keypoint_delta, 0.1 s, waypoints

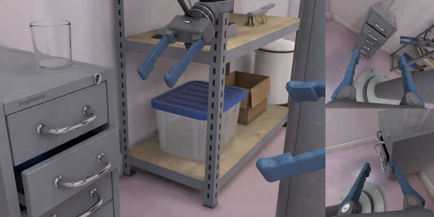R -12 229 794, -55 58 -61, -75 -2 66, 62. L 155 198 443, -70 40 60, 44 -42 79, 124. Camera 409, 0 36 93, 100 0 0

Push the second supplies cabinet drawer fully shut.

R502504485494500504498500508 L500500500
